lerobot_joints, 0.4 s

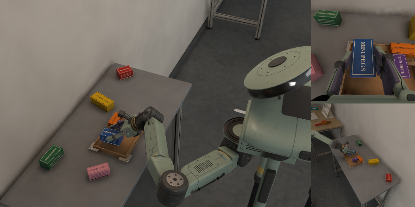R joints -66 101 85 132 126 70 -76, 763 -12 84, 76 -1 -65, -2 -100 -1, 50. Torso joints 612. Camera 203 1093 1404, 23 -70 -68, -95 -31 0
{"j1.pos": -65.6, "j2.pos": 101.0, "j3.pos": 85.2, "j4.pos": 132.3, "j5.pos": 126.2, "j6.pos": 69.5, "j7.pos": -76.4, "grip.pos": 42, "t1.pos": 612.3}

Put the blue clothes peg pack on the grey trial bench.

{"j1.pos": -65.7, "j2.pos": 101.3, "j3.pos": 84.7, "j4.pos": 132.2, "j5.pos": 125.6, "j6.pos": 69.7, "j7.pos": -76.2, "grip.pos": 34, "t1.pos": 612.3}
